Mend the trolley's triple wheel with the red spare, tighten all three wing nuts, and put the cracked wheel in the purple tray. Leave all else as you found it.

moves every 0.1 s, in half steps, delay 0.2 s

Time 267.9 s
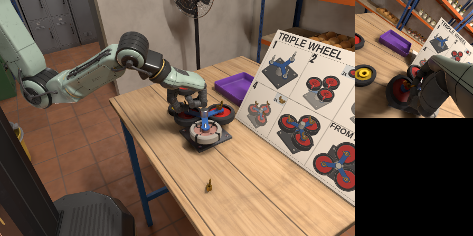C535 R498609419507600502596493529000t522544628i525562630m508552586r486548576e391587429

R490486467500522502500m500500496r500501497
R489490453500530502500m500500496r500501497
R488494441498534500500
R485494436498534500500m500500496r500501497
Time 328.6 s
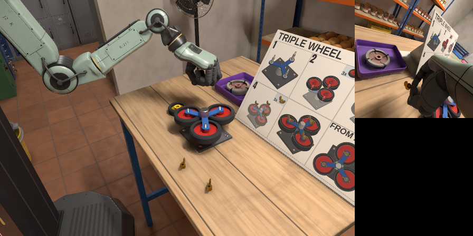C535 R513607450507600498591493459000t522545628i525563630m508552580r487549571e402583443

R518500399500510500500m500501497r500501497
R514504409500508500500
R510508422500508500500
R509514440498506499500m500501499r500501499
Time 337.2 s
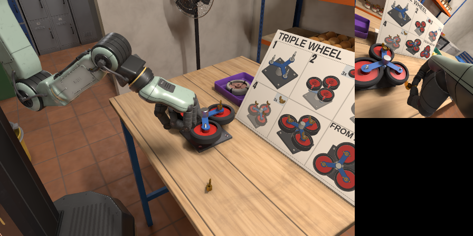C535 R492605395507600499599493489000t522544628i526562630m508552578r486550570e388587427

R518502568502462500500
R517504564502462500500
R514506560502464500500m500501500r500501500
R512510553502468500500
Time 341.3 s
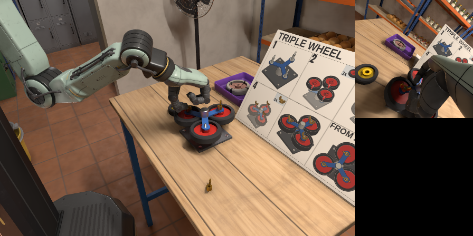C535 R499607419506600503592493539010t522536629i524577631m508552589r487549579e395585427

R509490432500532500500
R512494421498534500500
R512498411498536500500
R509500406500538500500
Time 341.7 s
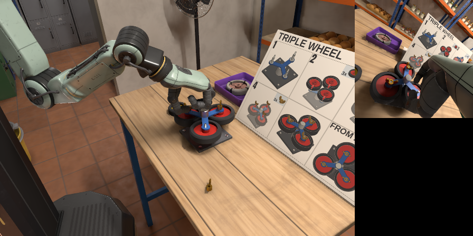C535 R501605405507600502598493516010t522536629i524577631m508552589r487549579e396585424

R506502402500536500500
R508502402498536500500
R506504402498538500500
R506508404498536500500
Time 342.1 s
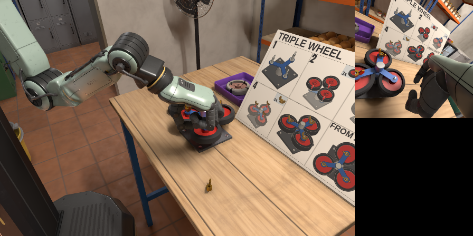C535 R503605383506600501599494488010t522536629i524577631m508552589r487549579e399583419

R508524412498536500500
R509542422498534499500
R506556445498526499500
R501562467496518501500
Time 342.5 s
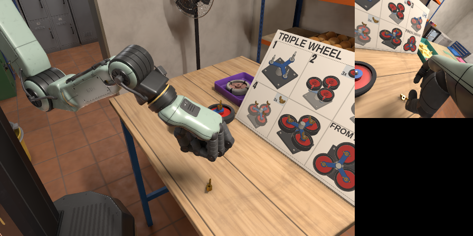C535 R505610364506600499592494461010t522536629i524577631m508552589r487549579e402581414

R499554486496510499500
R498540499498506499500
R499522502
hold
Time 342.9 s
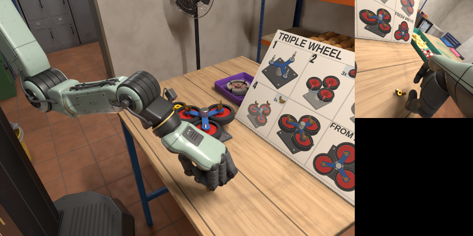C535 R505622359506600498588494453010t522536629i524577631m508552589r487549579e401582415

R500500502
hold
R500502500
R500512502500494500500
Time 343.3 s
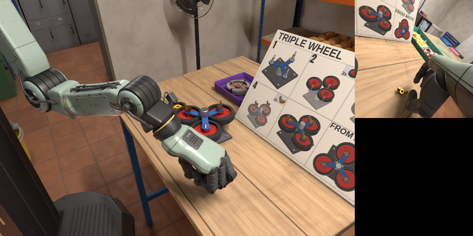C535 R505622359506600497588493452010t522536629i524577631m508552589r487549579e401582415

R500524502500490500500
R500532500
R500536500500496500500
R500530500
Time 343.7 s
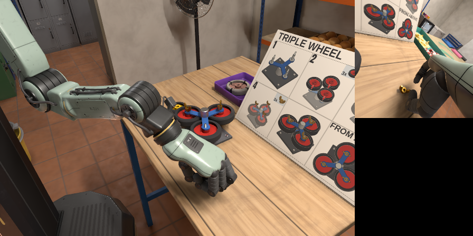C535 R505627359506600497590494456010t522536629i524577631m508552589r487549579e400582415

R500520500
R500510500
hold
hold
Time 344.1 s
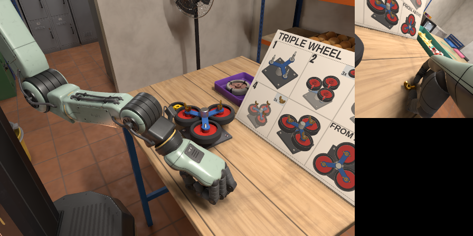C535 R505632359506600498590494457010t522536629i524577631m508552589r487549579e400582415

Rt500501500i500498500
Rt500504500i500495500
hold
Rt500503500i501495500
Rt500502500i501495500
Ri501495500
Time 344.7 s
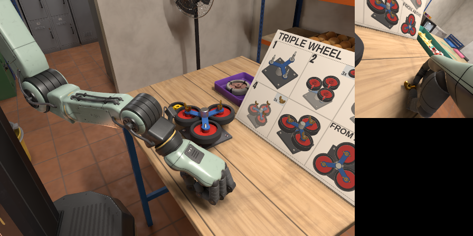C535 R505632359506600497590493457004t522539629i524573631m508552589r487549579e400582415

Rt500502500i501495500
Rt500504500i500495500
Rt500504500i500495500
Rt500504500
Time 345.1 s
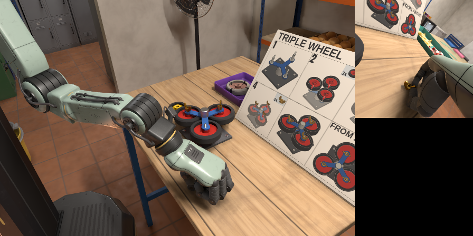C535 R505632359506600497590493457000t522541629i525566631m508552589r487549579e400582415

Rt500500499i500499499
R500492500t501502498i501497497m500500499r500500499
R498482500t501504497i501495496m500499496r500500496
R498468500t501505497i501495497
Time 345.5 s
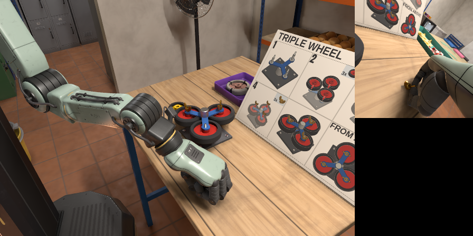C535 R505632359506600497590494457000t522543629i525564631m508552589r487549579e400582415

R498458500t500505498m500500496r500500496
R501440504500498500500m500500496r500500497
R505428511500496500500m500500496r500500497
R507422531500492500500m500500496r500501497
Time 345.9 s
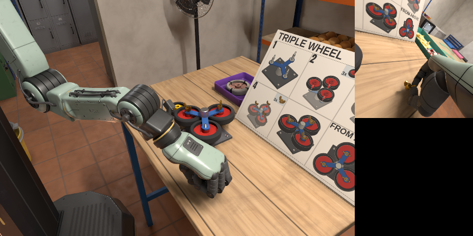C535 R505624359506600497590493458000t522544628i525563630m508552585r487549575e400582415

R506426552500486502500
R507446572500484502500i501495498m500500496r500501497
R508468588502482501500
R509490599502480501500m500501497r500501497
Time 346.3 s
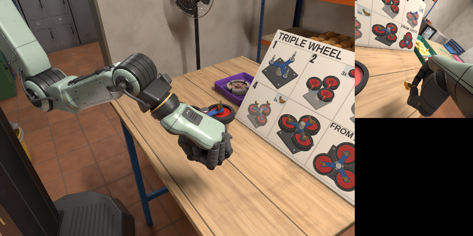C535 R506607368507600497593493465000t522545628i525563630m508552580r487550571e402581417

R507504601500480500500
R504514587500482500500
R502516569502486500500t501505498m500501499r500501499
R501518547502490501500
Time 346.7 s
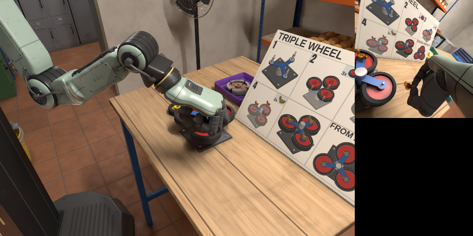C535 R507606389507600498597493478000t522544628i525563630m508553576r486551568e399584423

R502520528502492501500
R501512512502496500500
hold
R500500500
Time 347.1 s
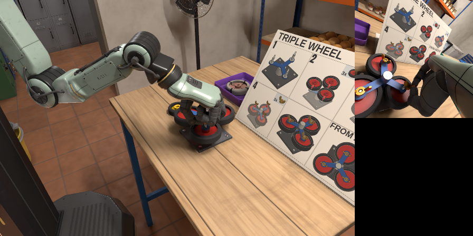C535 R508610398506600499599494485000t522544628i525563630m508554576r486552567e398584425

hold
R500502500
R500506500
R502508500
R502508500
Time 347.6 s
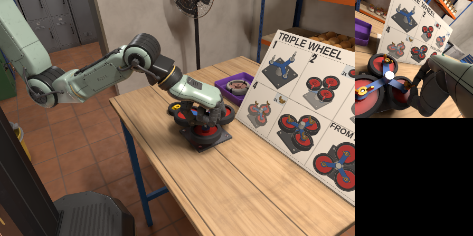C535 R508610398507600499599493485000t522544628i525563630m508554576r486552567e397584425

R502506500
R500506500
R500506502
hold
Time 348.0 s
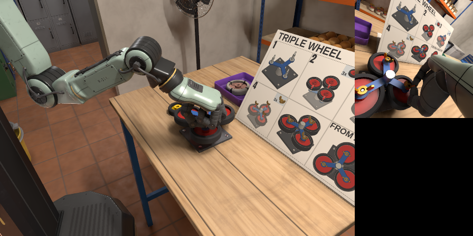C535 R508612398507600499599493485000t522544628i525563630m508554576r486552567e397585425

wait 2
Rt500503499i500498499
Rt499500500i500499500
Rt500499500i500501500
hold
Rt501499499i500501499
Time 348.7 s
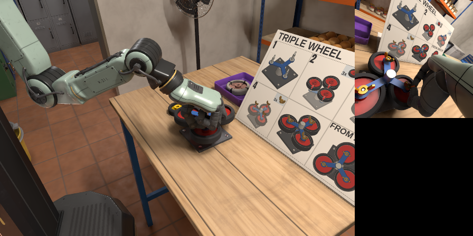C535 R508612398507600499599493485000t522543629i525564631m508554576r486552567e397585425

Ri500501500
Rt500495500i499505500m500500501r500500501
Rt500491501i499511500m500499506r500498506
Ri499511500m500499507r500497508
Rt500496500m500500507r500497508
Rt500501500i499503500m500500507r500499506
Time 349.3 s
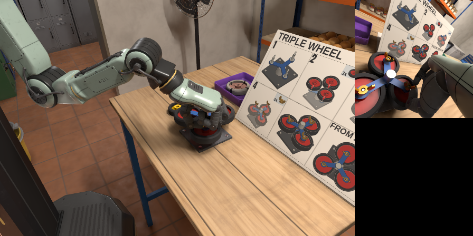C535 R508612398507600499599493485010t522535629i524574630m508553581r487549573e397585425

Rm500500506r500500504
R498494500
R498482500r500500501
R500472500m499500501r500500501
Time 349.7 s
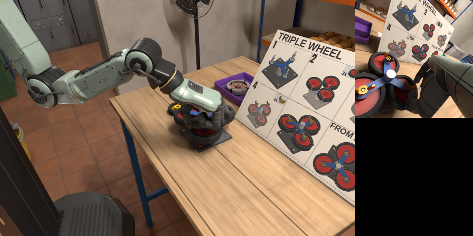C535 R508612398507600499599493485010t522535629i523577630m508552588r486548579e397585425

R502464500
R502456500m500500501
R502446500
R489442498501500504500
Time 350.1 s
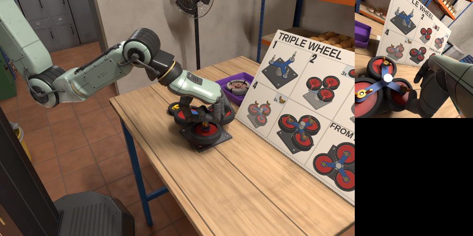C535 R508604398507600499599493485010t522535629i523577630m508552589r486548580e400584425

R469446499502500508500
R448460496502500510500
R428482492501500512500
R424496493501500512500
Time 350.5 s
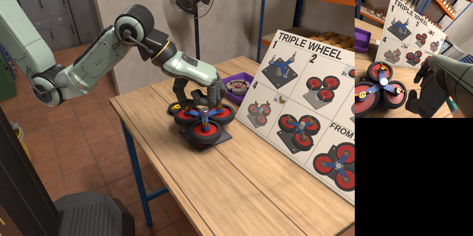C535 R501593398503600500599497485010t522535629i523577630m508552590r486548580e402583423

R433504495503500512500
R450510497502500510500
R469514497502500508500
R481512498501500506500
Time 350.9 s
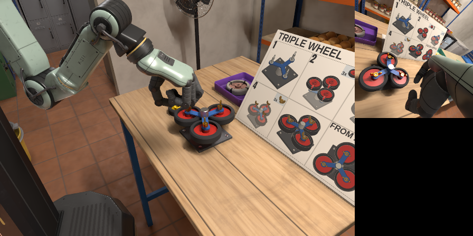C535 R487593397496600501599504485010t522535629i523577630m508552590r486548580e395585424

hold
hold
hold
Rt504502501i500503502m500500501
Rt529516502i497524510m499503520r500499508
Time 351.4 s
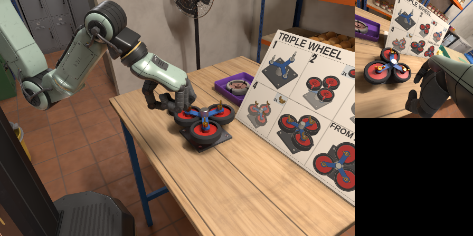C535 R484594396493600501599507485010t522535629i523577630m508552590r486548580e394585424

Rt551537494i502562506m497533553r498510540
Rt551556478i509580487m497594551r494560562
Rt525563464i511559479m499617513r491612534
Rt496552465i509530480m501591475r494609491
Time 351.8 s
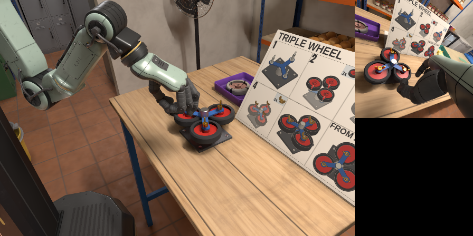C535 R484594397493600501599507485026t575570624i525641637m505592647r484563627e394585424

Rt486531478i505511490r498562472
Rt494511491i503503497m500510490r500517487
Rt497497506i502492509m500473519r500493506
Rt491486517i502479518m501405522r503443526
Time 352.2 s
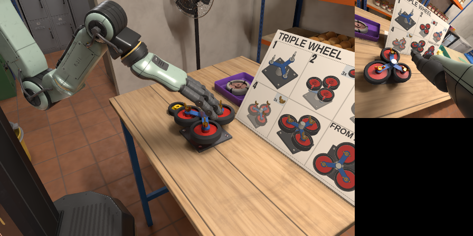C535 R484594396493600501599507485035t574622589i535671617m506682623r478671619e394585424

Rt480479521i503474520m501375475r507389501
Rt471478515i502475516m501409430r508393444
Rt479485509i500483509r506442427
Rt489493502i499489505
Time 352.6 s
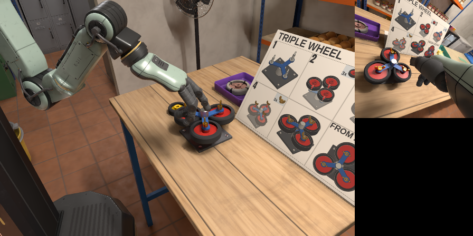C535 R484594396493600501599507485000t552601612i538643640m507551605r485555618e394585424

Rt498497501m500500493r500501487
Rt500498499i500498501r500500497
R499504504501500504500
R499510513500500510500t499499500
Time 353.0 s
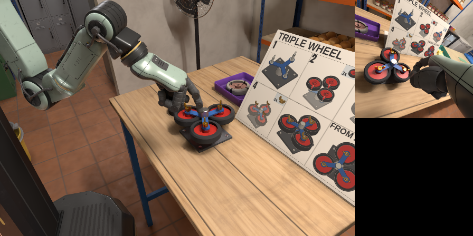C535 R484594396493600501599507485000t542594614i537632645m507548577r487545571e394585424

R499520523501498514500
R501532529502498516500
R502540524503500514500
R501540512
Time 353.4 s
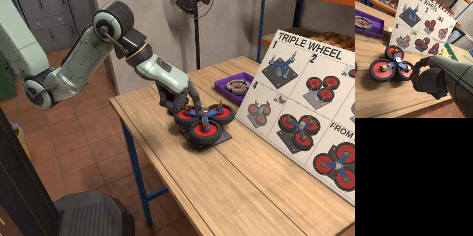C535 R484599401484599502598517486000t541593614i537632645m507548577r487545571e396585425

R507530511
R517514519
R529504518
R539502507
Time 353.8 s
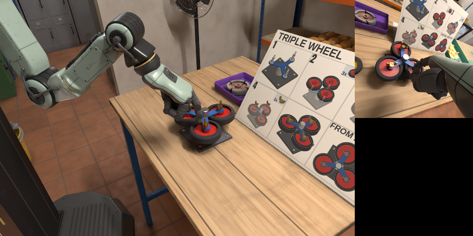C535 R485605404481598503597520486000t541593614i537632645m507548577r487545571e396585426

R537502491
R529500475i501505498
R514500464i500505498
R497500460i499505498
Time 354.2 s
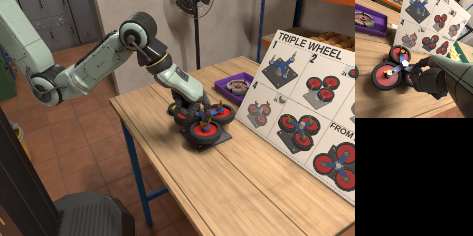C535 R493606403480598503597520486000t541593614i538629646m507548577r487545571e402583425

R480500466i498503499
R465500481
R459500501
R461500519
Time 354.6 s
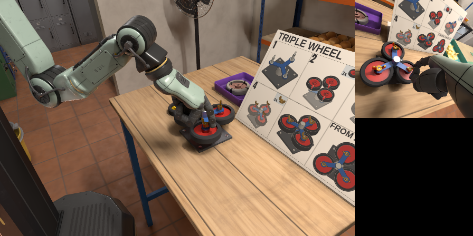C535 R489606396481598503597519486000t541593614i537638643m507548577r487545571e400583423

R473500533i500496502
R489502540i501495502
R509502539i502494503
R526502531500498502500i503494503
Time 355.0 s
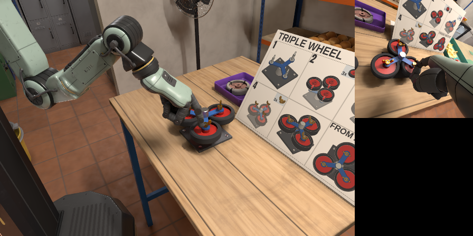C535 R484606402482598503597519485000t541593614i534636644m507548577r487545571e394586426

R535502519
R541500499i503499500
R534500480i503499500
R522500464
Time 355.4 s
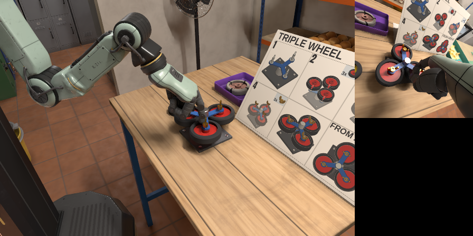C535 R490606406480598503597520485000t541593614i536625648m507548577r487545571e399584426

R503498460i500503499
R485498460i499504498
R470500470i496504498
R460502487i497501499
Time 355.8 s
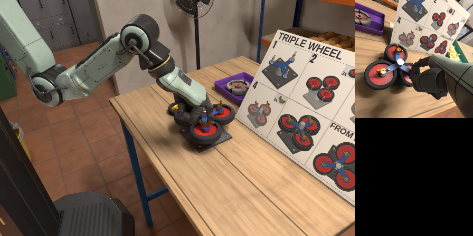C535 R492606399481598503597520487000t541593614i542632645m507548577r487545571e401583423

R459502508i496499501
R467502524i496498501
R483500535
R503500538i499495502
